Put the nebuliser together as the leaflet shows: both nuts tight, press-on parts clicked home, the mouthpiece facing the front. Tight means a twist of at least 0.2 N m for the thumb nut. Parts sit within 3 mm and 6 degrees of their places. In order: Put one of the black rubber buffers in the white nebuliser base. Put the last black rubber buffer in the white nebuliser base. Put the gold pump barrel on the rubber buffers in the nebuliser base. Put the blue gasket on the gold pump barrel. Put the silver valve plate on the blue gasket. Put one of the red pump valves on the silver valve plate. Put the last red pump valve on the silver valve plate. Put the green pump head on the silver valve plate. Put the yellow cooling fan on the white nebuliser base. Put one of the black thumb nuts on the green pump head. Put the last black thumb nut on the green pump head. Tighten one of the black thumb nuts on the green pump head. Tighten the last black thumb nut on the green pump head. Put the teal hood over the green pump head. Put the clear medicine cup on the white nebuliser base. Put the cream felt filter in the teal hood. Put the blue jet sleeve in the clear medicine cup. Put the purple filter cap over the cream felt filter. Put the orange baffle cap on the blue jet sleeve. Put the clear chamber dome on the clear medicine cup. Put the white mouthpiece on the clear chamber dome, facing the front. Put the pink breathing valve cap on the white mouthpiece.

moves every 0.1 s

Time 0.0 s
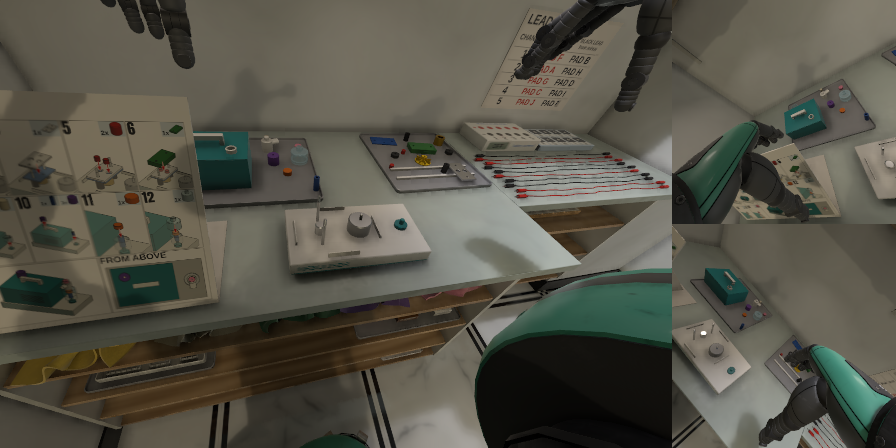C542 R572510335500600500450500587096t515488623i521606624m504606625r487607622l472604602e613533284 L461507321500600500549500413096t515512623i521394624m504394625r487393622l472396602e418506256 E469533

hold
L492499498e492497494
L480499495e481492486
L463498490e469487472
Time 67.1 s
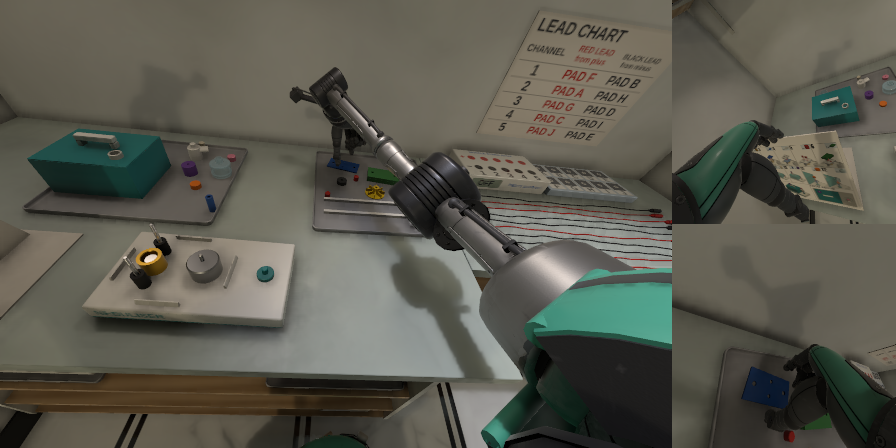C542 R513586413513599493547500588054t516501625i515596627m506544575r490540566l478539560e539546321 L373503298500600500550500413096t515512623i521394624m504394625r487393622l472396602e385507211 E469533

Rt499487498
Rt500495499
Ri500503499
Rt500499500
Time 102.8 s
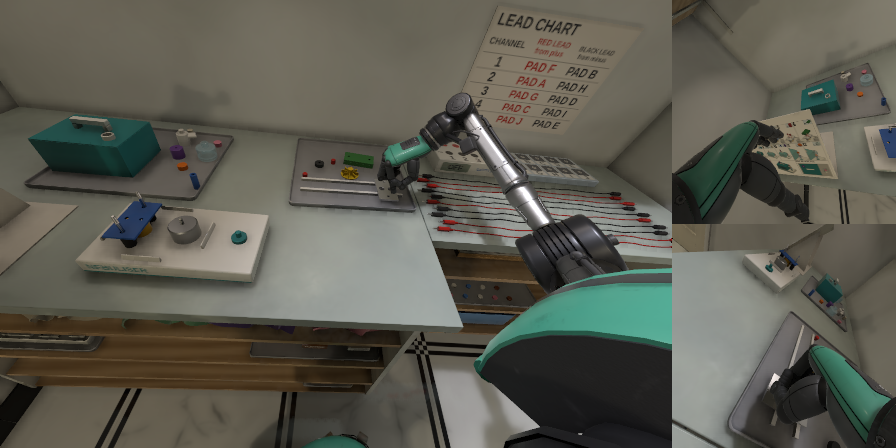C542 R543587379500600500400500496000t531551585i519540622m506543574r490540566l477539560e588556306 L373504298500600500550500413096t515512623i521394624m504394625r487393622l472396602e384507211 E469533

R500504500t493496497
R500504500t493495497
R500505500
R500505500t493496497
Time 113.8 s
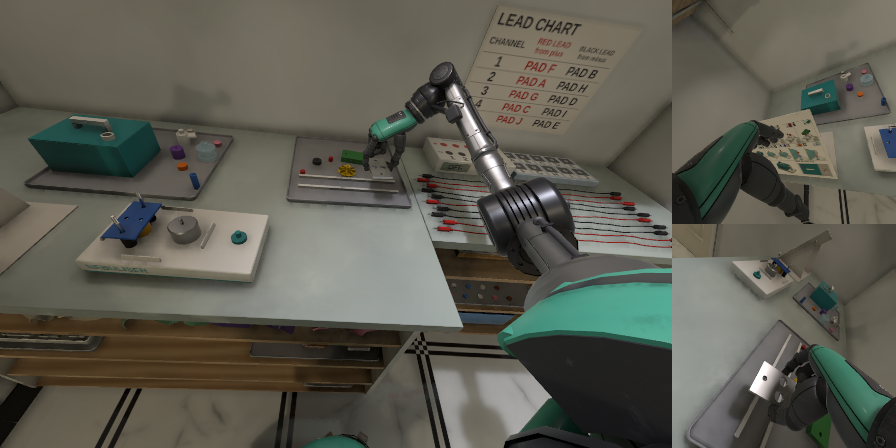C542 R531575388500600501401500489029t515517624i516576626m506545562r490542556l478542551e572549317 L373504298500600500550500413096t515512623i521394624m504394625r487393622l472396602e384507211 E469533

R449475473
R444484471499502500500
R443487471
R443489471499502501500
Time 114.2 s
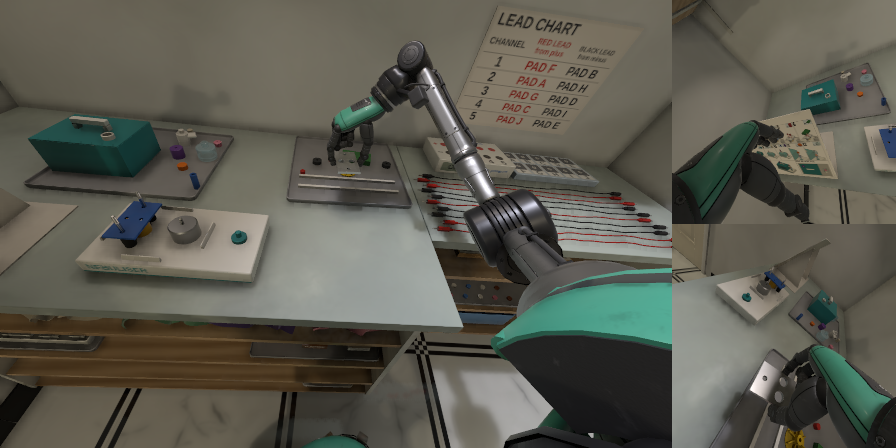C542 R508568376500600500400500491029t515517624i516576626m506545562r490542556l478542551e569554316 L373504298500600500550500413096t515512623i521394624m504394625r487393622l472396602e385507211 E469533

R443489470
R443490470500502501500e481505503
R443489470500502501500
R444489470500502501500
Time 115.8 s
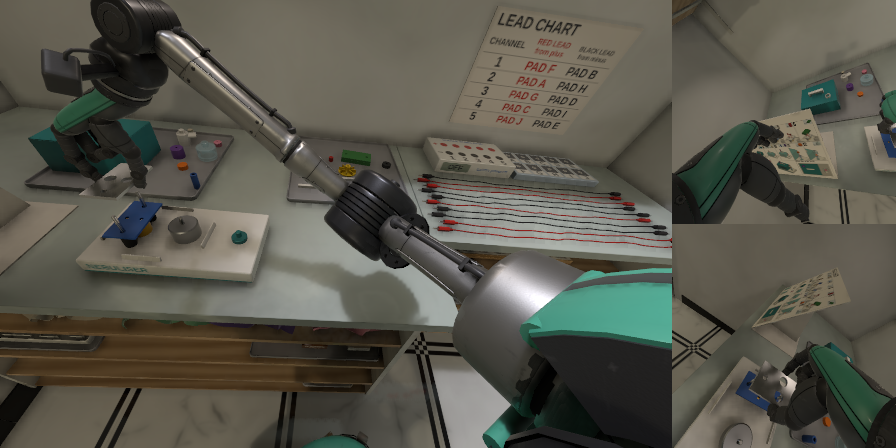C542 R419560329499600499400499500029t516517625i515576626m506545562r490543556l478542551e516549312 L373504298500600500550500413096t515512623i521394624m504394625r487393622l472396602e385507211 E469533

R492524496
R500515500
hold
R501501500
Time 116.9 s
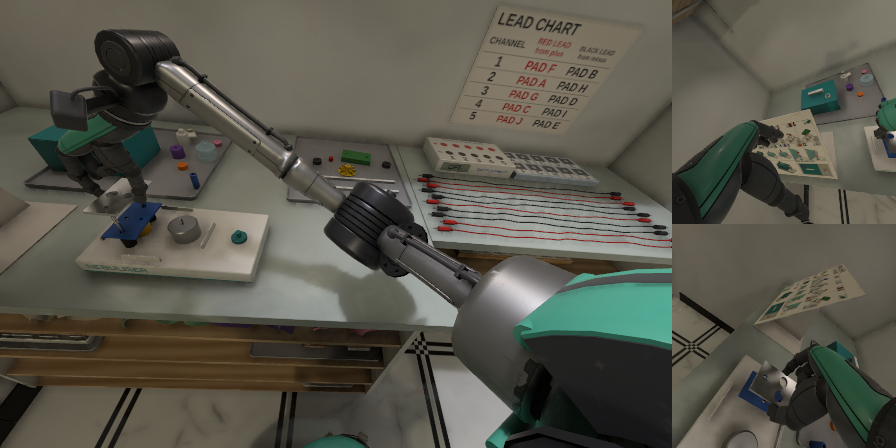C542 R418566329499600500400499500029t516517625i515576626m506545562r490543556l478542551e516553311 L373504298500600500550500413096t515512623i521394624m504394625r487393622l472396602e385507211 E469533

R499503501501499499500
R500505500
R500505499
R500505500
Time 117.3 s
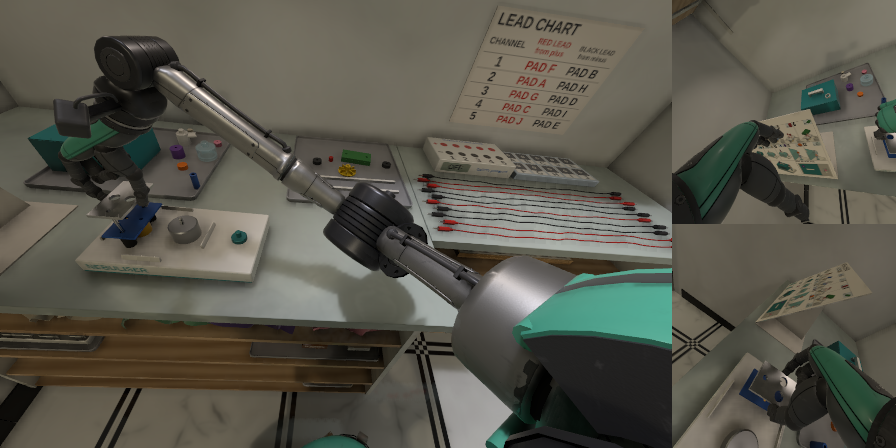C542 R418567329500600501400500499029t516517625i515576626m506545562r490543556l478542551e516553311 L373504298500600500550500413096t515512623i521394624m504394625r487393622l472396602e385507211 E469533

R500504500
R500503500t500518496i502482496
R500502500
R500502500
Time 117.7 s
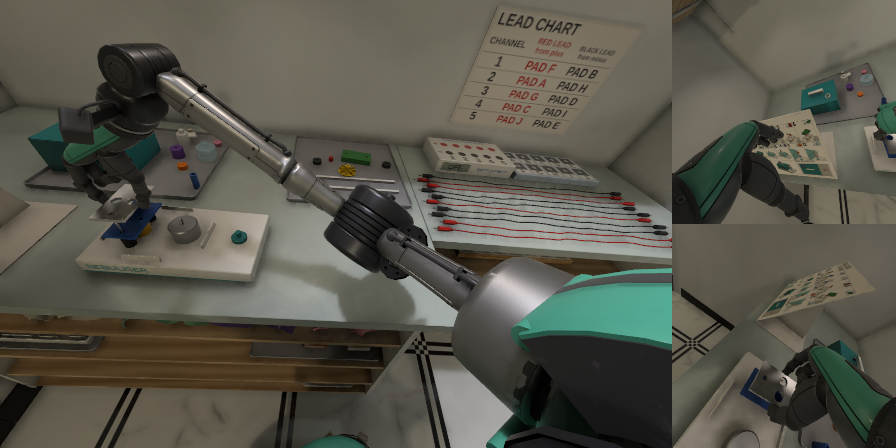C542 R418569329499600501400499499029t515517624i516576625m506545562r490543556l478542551e516554311 L373504298500600500550500413096t515512623i521394624m504394625r487393622l472396602e385507211 E469533

R501504499
R501505500
R500505500
R500505500
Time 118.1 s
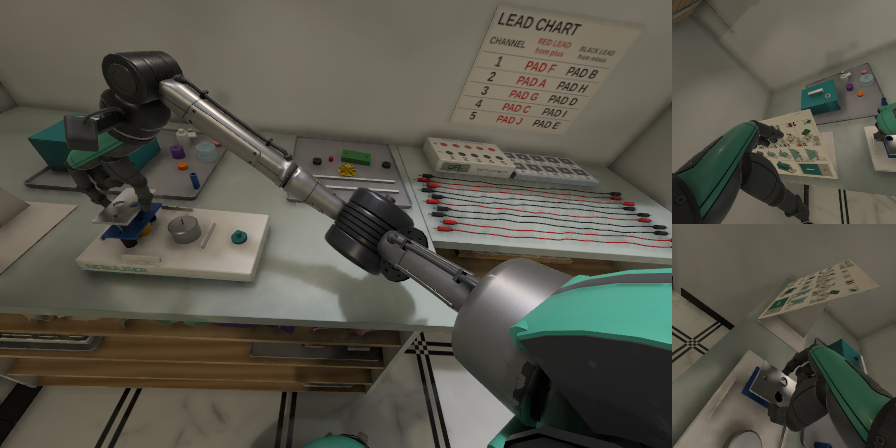C542 R418571329499600501400499499029t515517624i516576625m506545562r490543556l478542551e517555310 L373504298500600500550500413096t515512623i521394624m504394625r487393622l472396602e385507211 E469533

R500505499
R500505500
R500505500
R500505500
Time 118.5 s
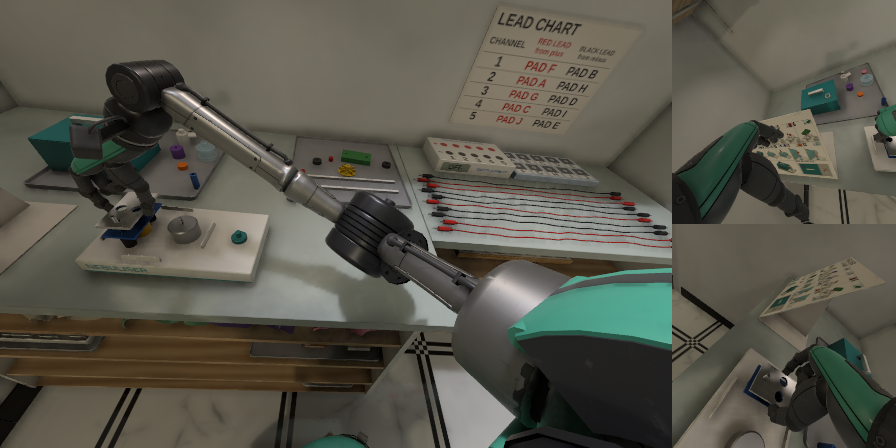C542 R418573329500600501400500499029t515517624i516576625m506545562r490543556l478542551e517556310 L373504298500600500550500413096t515512623i521394624m504394625r487393622l472396602e385507211 E469533

R500505499
R500505499
R501504500
R501503500
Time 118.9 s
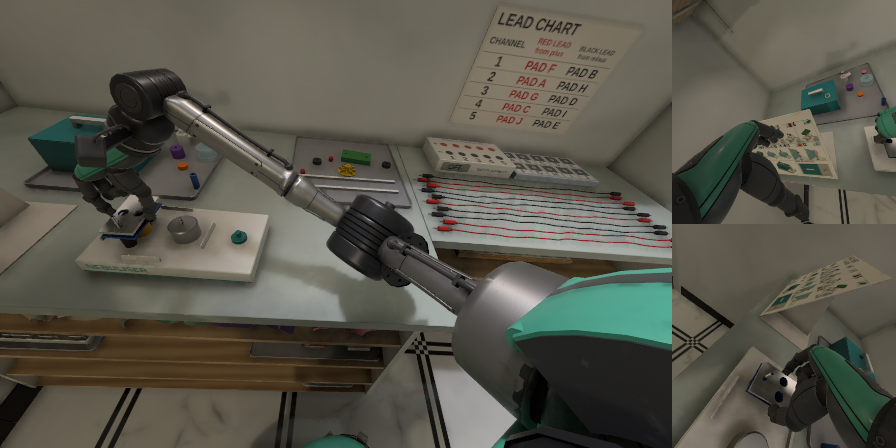C542 R418576329499600501400499499029t515517624i516576625m506545562r490543556l478542551e517558310 L373504298500600500550500413096t515512623i521394624m504394625r487393622l472396602e385507211 E469533

R500503500
R500503500
R500502500
R500503500
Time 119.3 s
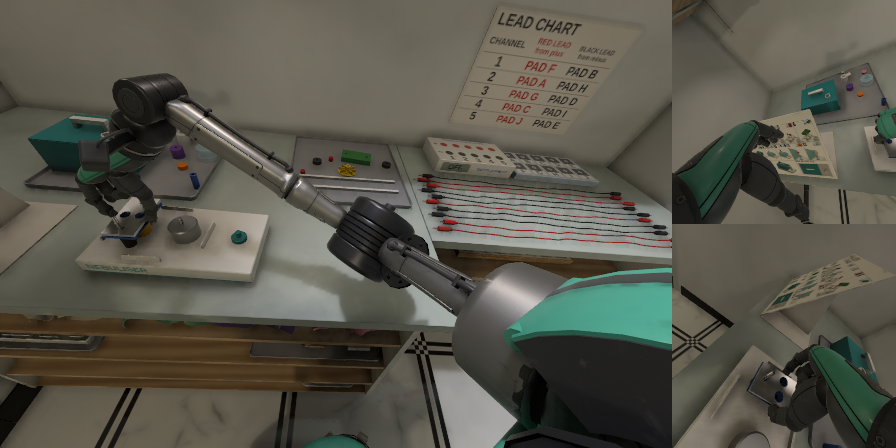C542 R418577329499600501400499499029t515517624i516576625m506545562r490543556l478542551e518558310 L373504298500600500550500413096t515512623i521394624m504394625r487393622l472396602e385507211 E469533

R500503500
R500504500
R500499500
hold
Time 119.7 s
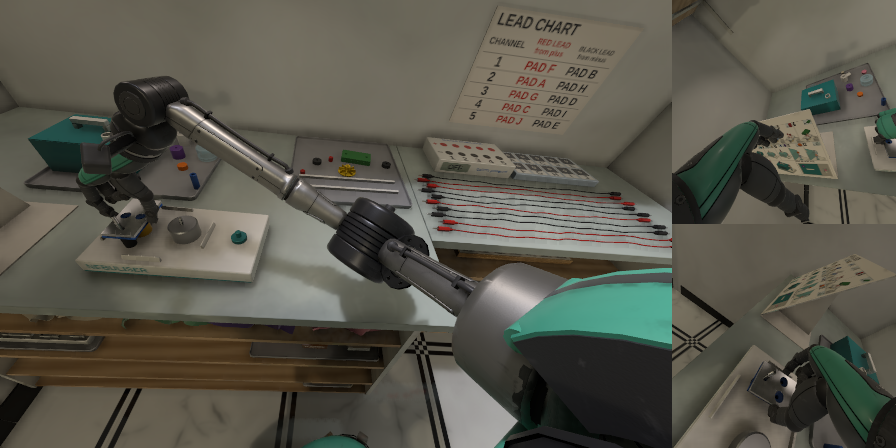C542 R418577329499600501400499499029t515517624i516576625m506545562r490543556l478542551e517558310 L373504298500600500550500413096t515512623i521394624m504394625r487393622l472396602e384507211 E469533

hold
hold
hold
Rt502518497i501483497
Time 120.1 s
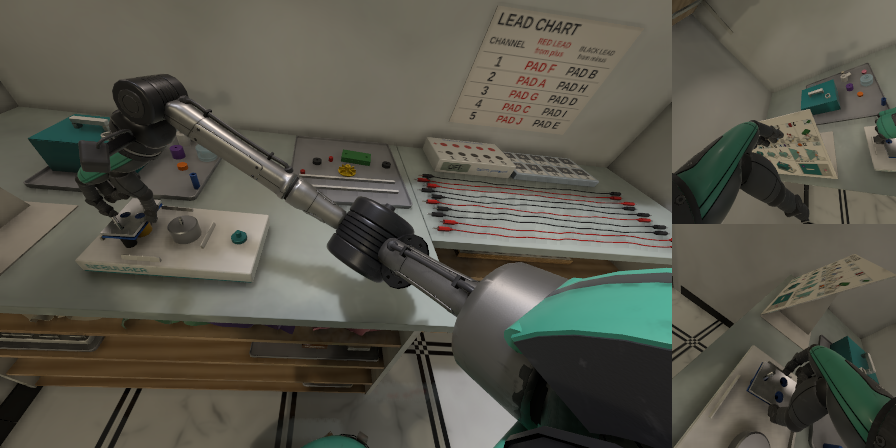C542 R418577329499600501400499499029t515517624i516576625m506545562r490543556l478542551e517558310 L373504298500600500550500413096t515512623i521394624m504394625r487393622l472396602e385507211 E469533

Rt501512498i500489498
Rt500503500i500497500
Rt500499500i501501500
Rt500499500i501501500
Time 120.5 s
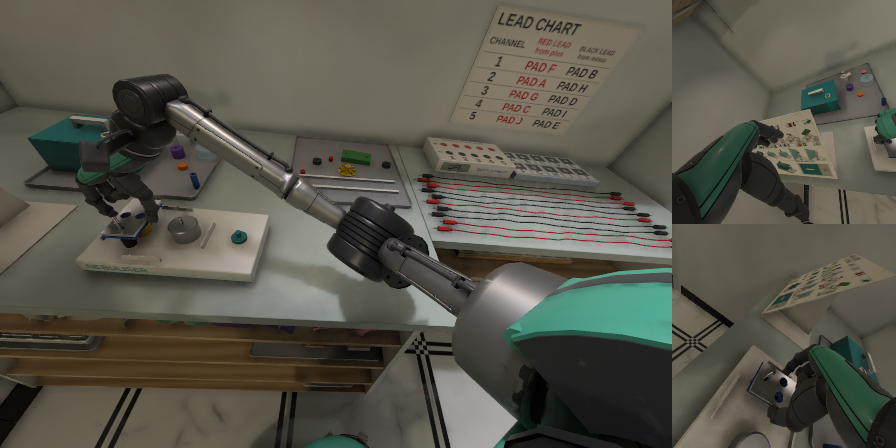C542 R418577329499600501400499499032t515515624i516577625m506545562r490543556l478542551e517558310 L373504298500600500550500413096t515512623i521394624m504394625r487393622l472396602e385507211 E469533

R501500499t500498500i500502500
Rt500498500i500502500
Rt500495500i500506500m500499503r500499502l500499501
R500500500i500505500m500499506r500498506l501497503
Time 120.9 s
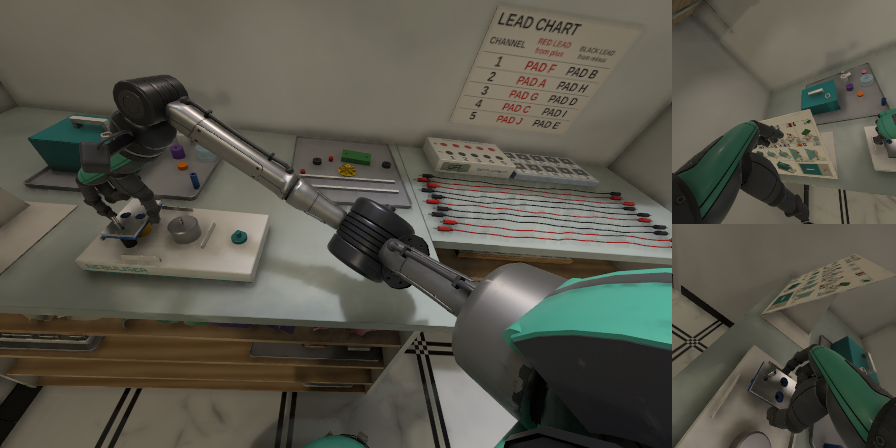C542 R418577329499600501400499499037t515512624i516582625m506545564r490542557l478541551e518558310 L373504298500600500550500413096t515512623i521394624m504394625r487393622l472396602e385507211 E469533

Rt500497500r500499504l500499504
Ri499501500m500500506r500497504l500499503
R500495500m500500506r500499505l500501504
R500483500l501499505
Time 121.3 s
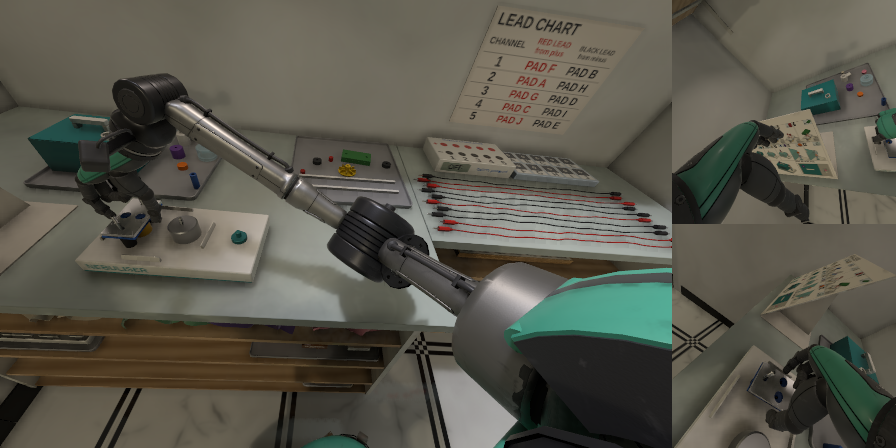C542 R418576329499600501400499499040t515510624i515584625m506544572r490540563l478540556e518558310 L373504298500600500550500413096t515512623i521394624m504394625r487393622l472396602e385507211 E469533

R502468501
R507453504500499500500m500500501r500500502
R517451511500498500500r500500501
R534469523500496500500
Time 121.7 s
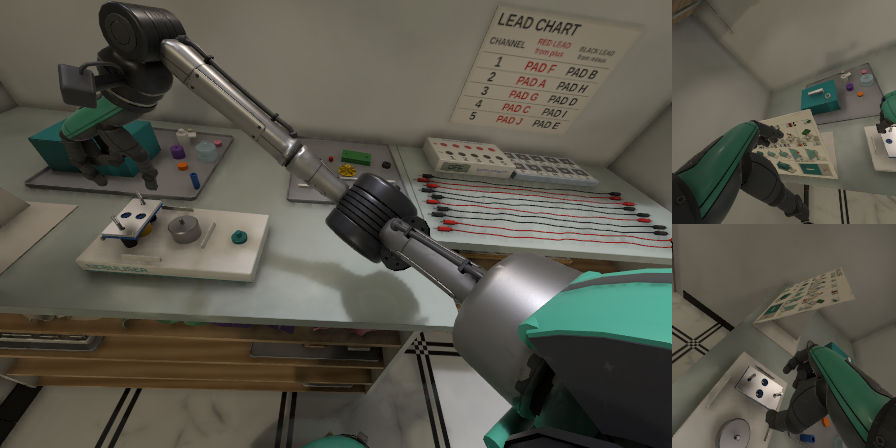C542 R423559332499600501400499497040t515510624i515584625m506544574r490540566l479539559e517551312 L373504298500600500550500413096t515512623i521394624m504394625r487393622l472396602e385507211 E469533

R548493534499495500500
R554510539499494500500
R554518539499494500500
R552521538500494499500
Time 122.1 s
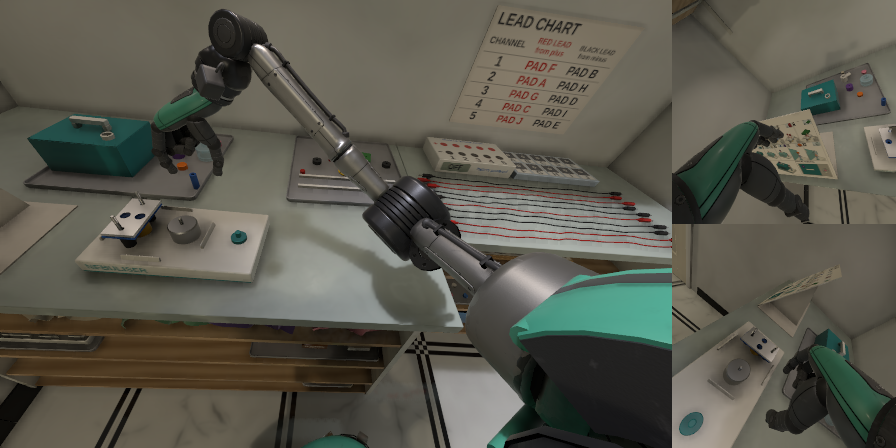C542 R444563348499600501401499489040t515510624i515584625m506544574r490540566l479539559e530553316 L373504298500600500550500413096t515512623i521394624m504394625r487393622l472396602e384507211 E469533

R552521538500493499500
R552520538499493499500
R553521538499493500500
R552520538500494500500
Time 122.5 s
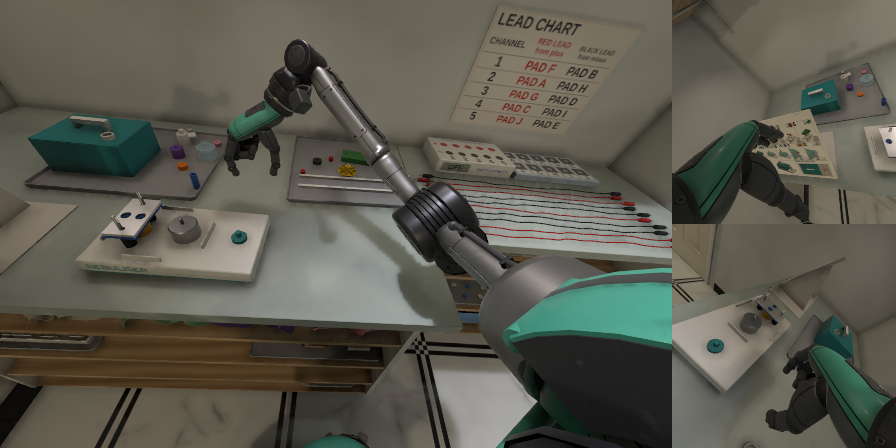C542 R466572364499600500402499479040t515510624i515584625m506544574r490540566l479539559e542555318 L373504298500600500550500413096t515512623i521394624m504394625r487393622l472396602e385507211 E469533

R551520536500494499500
R548518534500495499500
R543516531500496500500
R533513524
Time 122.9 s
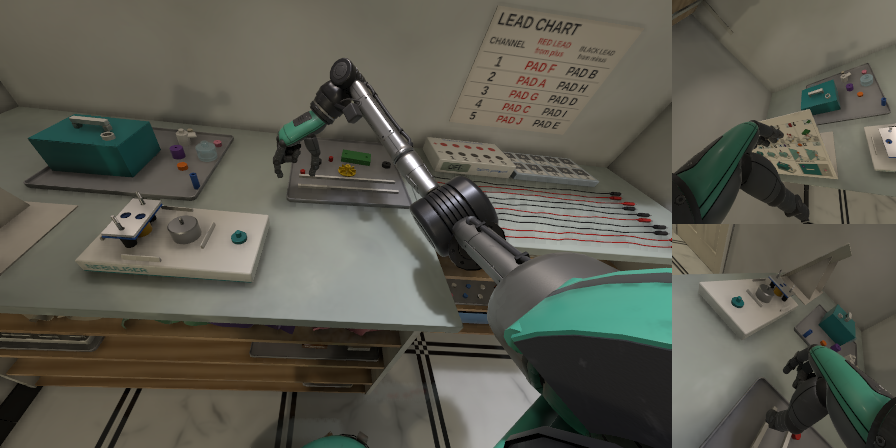C542 R485580378499600500404499473040t515510624i515584625m506544574r490540566l479539559e548553319 L373504298500600500550500413096t515512623i521394624m504394625r487393622l472396602e385507211 E469533

R521508515500499500500
R510503507
hold
hold
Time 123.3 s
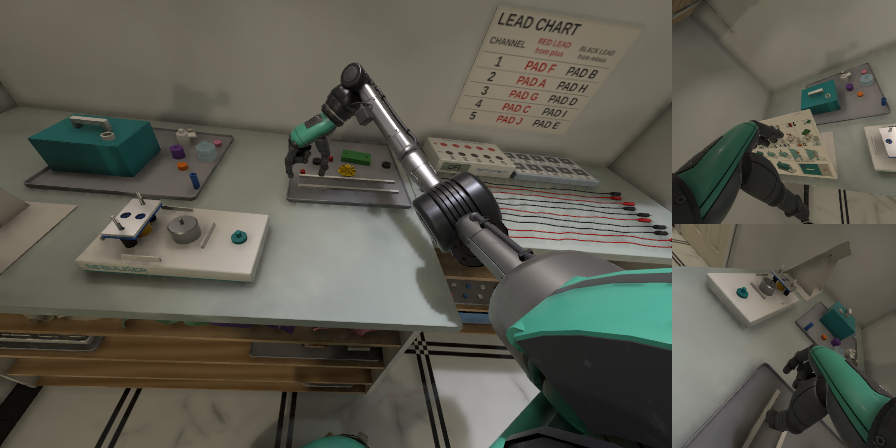C542 R488581380499600500404499473040t515510624i515584625m506544574r490540566l479539559e549551320 L373504298500600500550500413096t515512623i521394624m504394625r487393622l472396602e385507211 E469533

hold
B503498500
B510494500
B518490501
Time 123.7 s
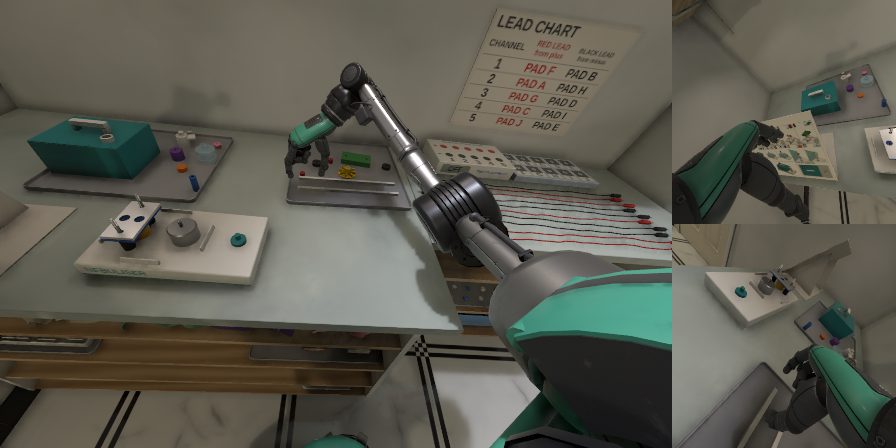C542 R488580381499600501404499473040t515510624i515584625m506544574r490540566l479539559e549552320 L373503298500600500550500413096t515512623i521394624m504394625r487393622l472396602e385508211 E469533

B525486501
B529484501
B529484501
B524486501
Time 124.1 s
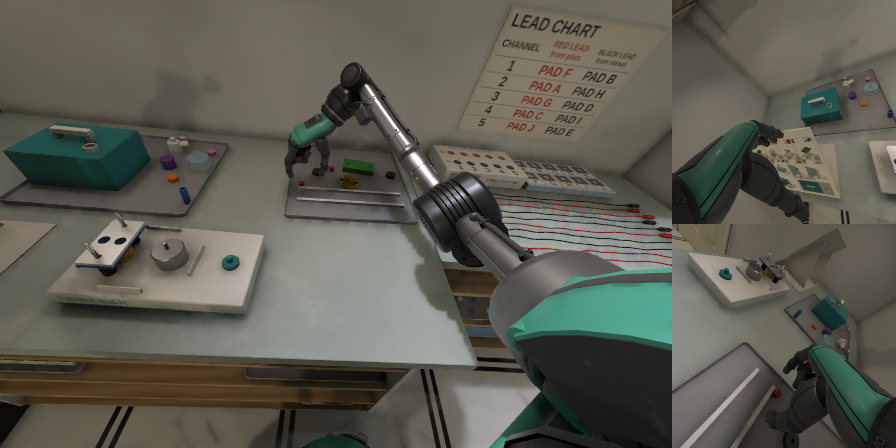C542 R488581380499600500404499473040t515510624i515584625m506544574r490540566l479539559e549551318 L373504298500600500550500413096t515512623i521394624m504394625r487393622l472396602e385507209 E469533

B518490501
B509495501
hold
hold
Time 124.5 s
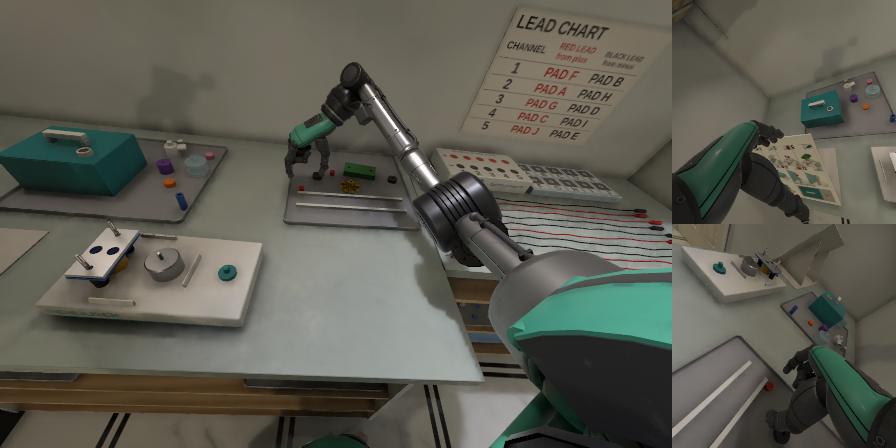C542 R488581380499600500404499473040t515510624i515584625m506544574r490540566l479539559e549551320 L373504298500600500550500413096t515512623i521394624m504394625r487393622l472396602e385507211 E469533

hold
hold
hold
hold
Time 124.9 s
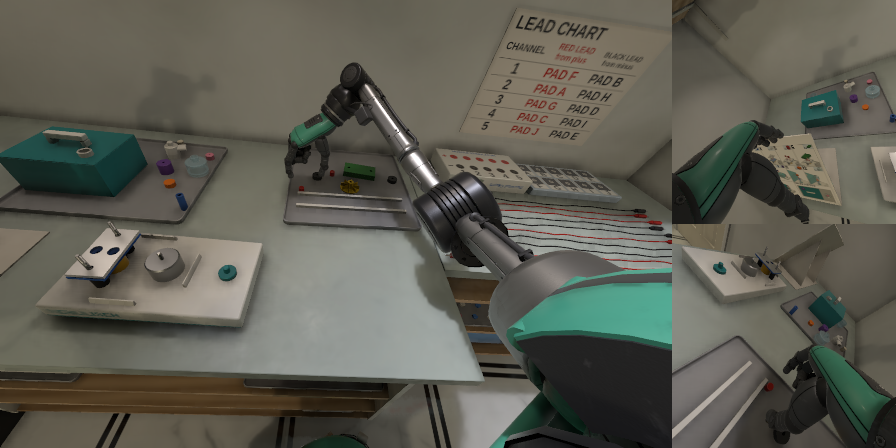C542 R488581380499600500404499473040t515510624i515584625m506544574r490540566l479539559e549551320 L373504298500600500550500413096t515512623i521394624m504394625r487393622l472396602e385507211 E469533

hold
R500505499t500502500i500498500
R500510500t500507500i500493500
R500510500t500512500i500488500
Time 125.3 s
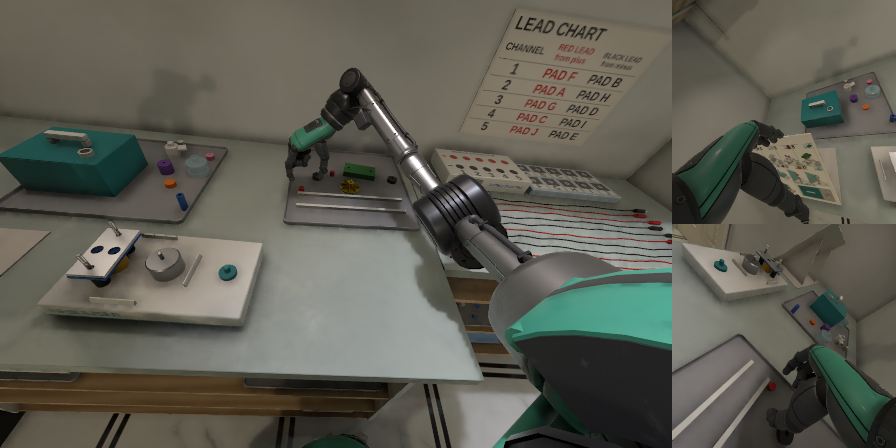C542 R488584380499600500404499473034t515513624i515580625m506544574r490540566l479539559e549552320 L373504298500600500550500413096t515512623i521394624m504394625r487393622l472396602e385507211 E469533

Rt500511500i500488500
R499501500t500510500i500493500
Rt500502500i500495500
Rt500502500
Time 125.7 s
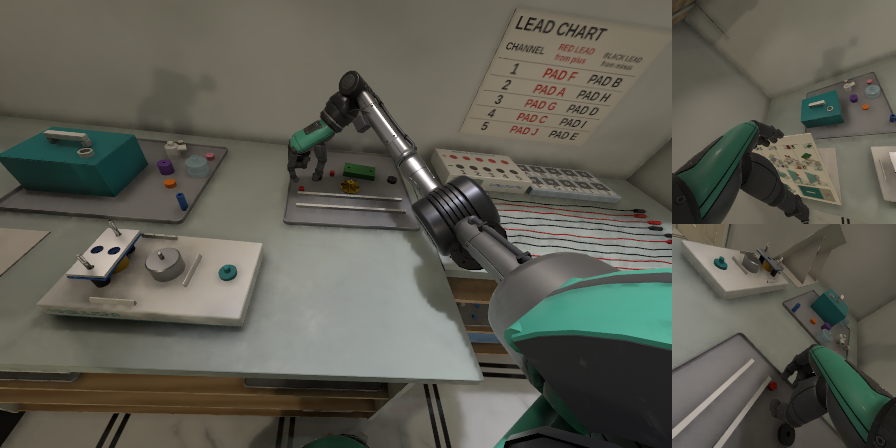C542 R488585380499600500404499473019t515523624i515570625m507544574r490540566l479539559e549553319 L373504298500600500550500413096t515512623i521394624m504394625r487393622l472396602e385507211 E469533

Rt500499500i500499500
Rt500505499i500495499
Rt500502500i500499500
Rt500502500i500497500
R499501498i500499500
